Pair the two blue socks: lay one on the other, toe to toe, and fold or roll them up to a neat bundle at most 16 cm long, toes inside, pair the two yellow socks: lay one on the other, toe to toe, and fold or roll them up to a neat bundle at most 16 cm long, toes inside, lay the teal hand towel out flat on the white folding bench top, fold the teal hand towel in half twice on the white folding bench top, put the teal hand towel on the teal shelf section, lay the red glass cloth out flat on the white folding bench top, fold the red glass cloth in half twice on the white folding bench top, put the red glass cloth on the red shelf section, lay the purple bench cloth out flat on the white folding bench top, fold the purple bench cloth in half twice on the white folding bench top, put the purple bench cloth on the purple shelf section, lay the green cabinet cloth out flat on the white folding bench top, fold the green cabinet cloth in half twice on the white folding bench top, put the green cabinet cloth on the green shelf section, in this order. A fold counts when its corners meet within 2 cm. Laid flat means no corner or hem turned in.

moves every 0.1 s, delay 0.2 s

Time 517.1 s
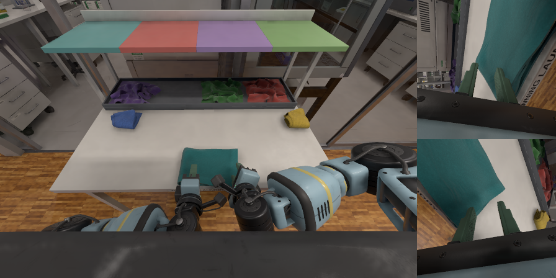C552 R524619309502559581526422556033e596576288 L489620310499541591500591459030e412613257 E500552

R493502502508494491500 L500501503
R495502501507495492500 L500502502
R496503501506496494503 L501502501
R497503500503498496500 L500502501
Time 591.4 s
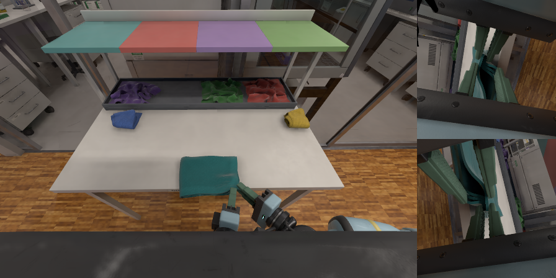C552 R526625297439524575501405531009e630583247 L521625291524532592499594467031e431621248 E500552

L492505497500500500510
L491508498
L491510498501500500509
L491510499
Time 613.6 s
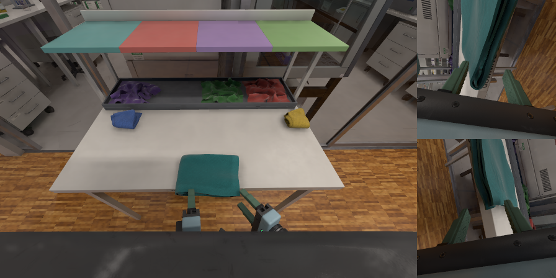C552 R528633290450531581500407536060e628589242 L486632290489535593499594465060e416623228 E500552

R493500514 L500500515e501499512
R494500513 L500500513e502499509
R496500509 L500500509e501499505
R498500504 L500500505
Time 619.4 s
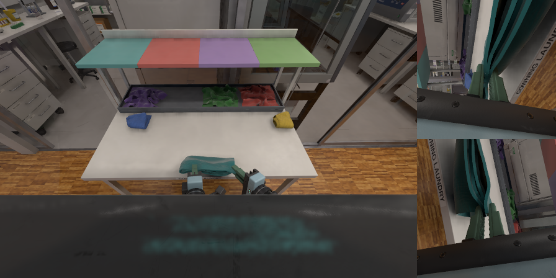C552 R525634320450531581500406535009e620604240 L487634321489536593499593464011e416621256 E500552

R497471525493501500500 L498470527493500500500
R497469527493500500500 L498468528493500500500
R497466529493500500500 L498466529494500500500e508487528
R498468527494500500500 L497468527495500500500e507486528
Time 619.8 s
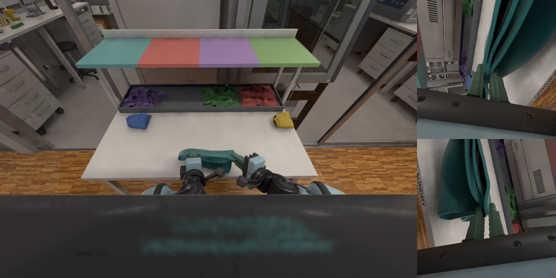C552 R524623329451538578500410544009e621599252 L486624331489544589499590456011e418618262 E500552

R497469524495501501500 L496469525496500500500
R496470522496501501500 L495470523496500500500
R495468522497501500500 L494468523497501500500
R494468522 L493468524497501500500
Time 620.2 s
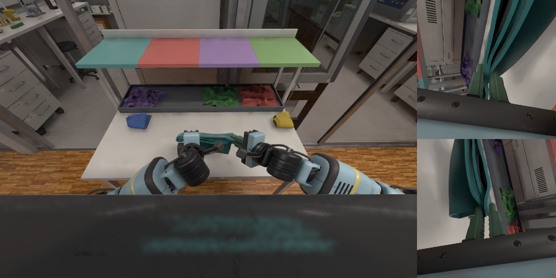C552 R523610340451544575501414551009e621591266 L485610342489550586499586449011e421613273 E500552

R493468523498501500500 L492468524497501500500
R493467523497501500500 L492466524498501500500
R492465523498501500500 L491466524498501500500
R492465523498502500500 L490466524498501500500
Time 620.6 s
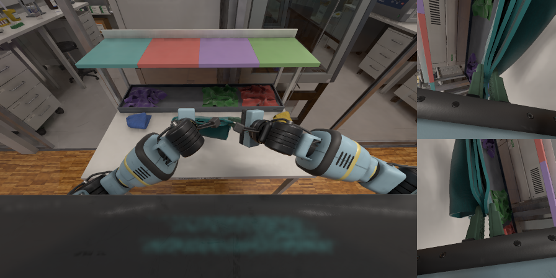C552 R520596350452546575502416554009e617585277 L482596352491554584498584446011e423606283 E500552

R492465522 L490466524499501500500
R493465522 L491466524499501500500
R493466521500501500500 L491466523500501500500
R493464521501502500500 L491464522501501500500
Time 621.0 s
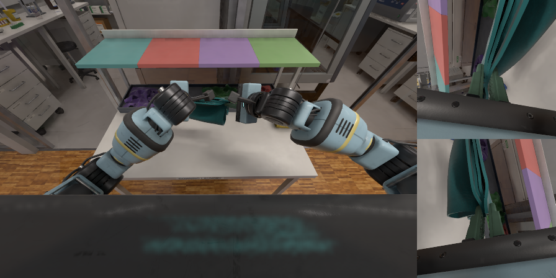C552 R516581360453548574502417555009e611577288 L478582363492555583498583444011e424598291 E500552

R492463520502502500500e485478518 L490463522502501500500
R492462520502502500500 L490462522502501500500
R492461521503502500500 L491461523503501500500
R493464521503502500500 L491463522503501500500
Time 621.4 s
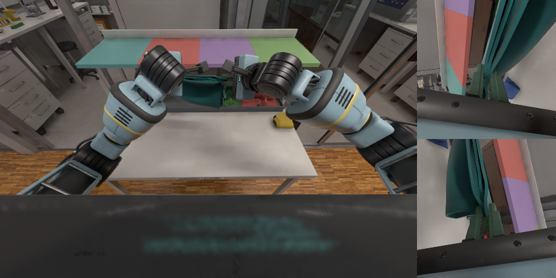C552 R513566369455547576503416554009e605569296 L474566373494554584497584446011e425588299 E500552

R493465521503502500500 L491465522503501500500
R493466521504502500500 L491467522504501500500
R492471521504501500500 L491471523504501500500
R492475521504501500500 L491474523504501500500
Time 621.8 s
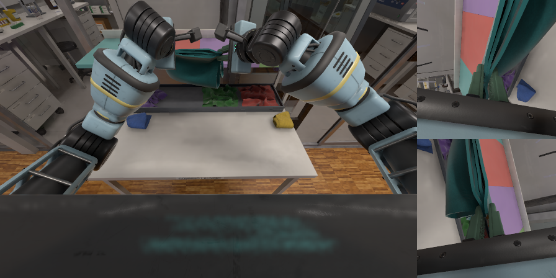C552 R509550378456544579504414550009e597560303 L471550382496551586496586449011e425578305 E500552

R493477522504502500500 L491476524504501500500
R492479524504502500500 L490479525504502500500
R491480525505502500500 L490481527505502500500
R491482525505502499500 L490483527505501500500
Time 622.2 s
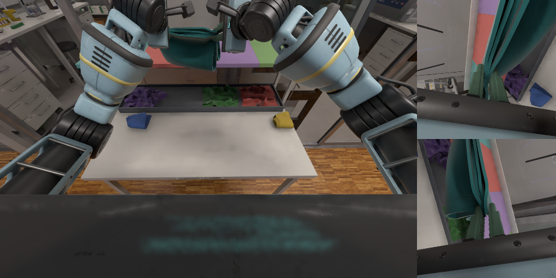C552 R505540387458540581505411546009e589553307 L467540392498546589495588454011e425569308 E500552

R492484525505502499500 L490485527505501500500
R492487525505502500500 L490486526505501500500
R493491524504502500500 L491490525504501500500
R493494523504502500500 L491493525504501500500
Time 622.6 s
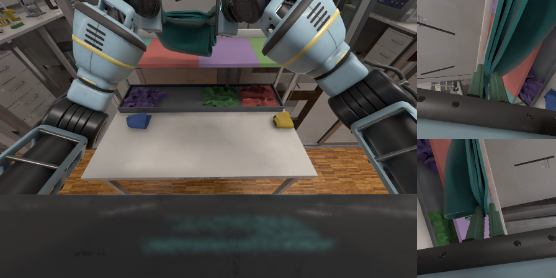C552 R501532398460535584505409541009e580548310 L463533404500541591495591459011e425562310 E500552

R494496524504502500500 L491496525504501500500
R494500524503502499500 L491499524504501500500
R494501524503501499500 L492500525
R494501524503501500500 L492500526503500500500
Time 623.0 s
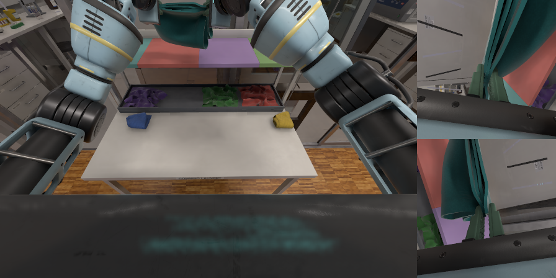C552 R498529408462532587506407537009e571544312 L460530414502537593495593463011e427557311 E500552

R496501522503502500500 L493500523503500500500
R496501519503502500500 L494501520503501500500
R497500515 L495500515
R499501510502501499500 L497500510502500500500
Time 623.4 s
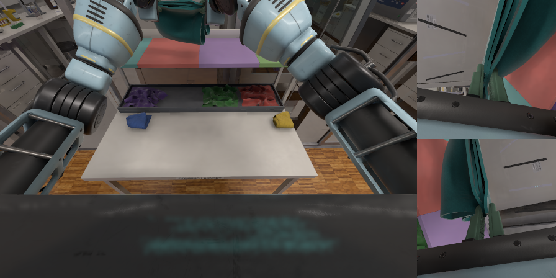C552 R495530417463529588506406534009e561541312 L457530424503534594495594466011e429552312 E500552

R501501505 L498501505
L499501502
hold
hold
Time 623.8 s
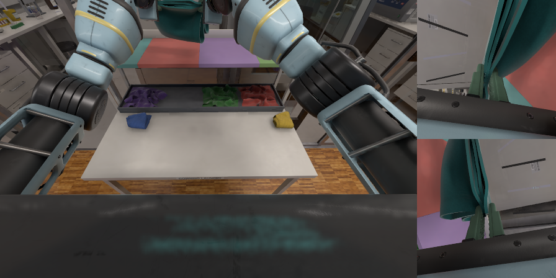C552 R494530421464528589505405532009e556539311 L456530428504533594495594467011e431549312 E500552

hold
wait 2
B502503501
B506508504
B510514507
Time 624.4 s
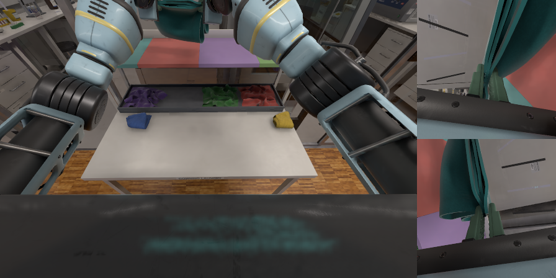C552 R494530421464528589505405532009e556539311 L456530428504533594495594467011e431549312 E500552

R497502503500500500500 B514520510
B518524512
R499500501 B521528514
B524532515
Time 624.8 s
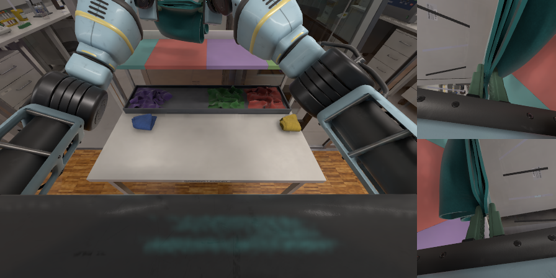C552 R494530421463528589506405532009e557539310 L456530428504533594495594467011e433549312 E500552

B526535517
B526536517
B526536518
B526536518
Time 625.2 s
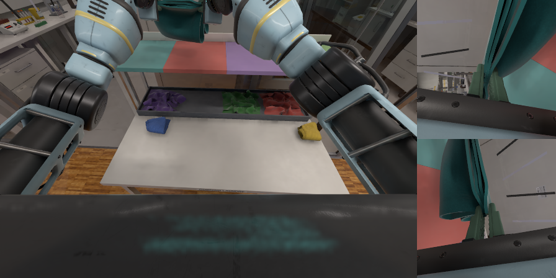C552 R494530421463528589506405532009e558539310 L456530428504533594495594467011e434549311 E500552

B525535517
B524533516
B522529514
B519525512
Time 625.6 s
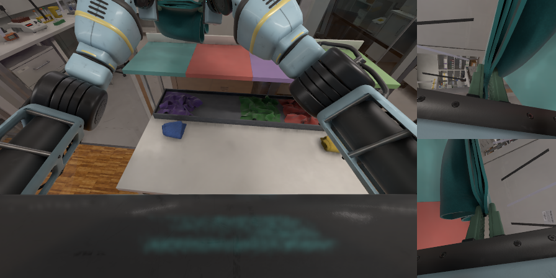C552 R494530421464528589506405532009e558539310 L456530428504533594495594467011e434549311 E500552

B515520510
B511515508
B507510505
hold
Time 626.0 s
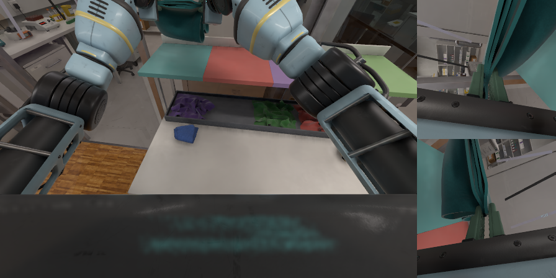C552 R494530421464528589505405532009e557539310 L456530428504533594495594467011e433549311 E500552

hold
hold
hold
hold
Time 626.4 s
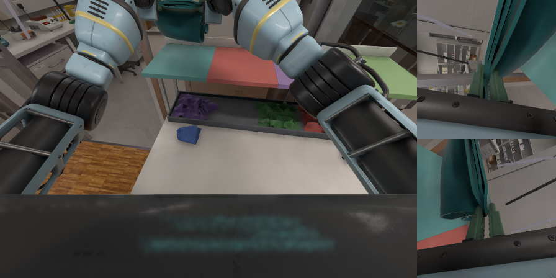C552 R494530421464528589506405532009e555539311 L456530428504533594495594467011e431549312 E500552

hold
R500500500 L500500500500500500500
hold
hold
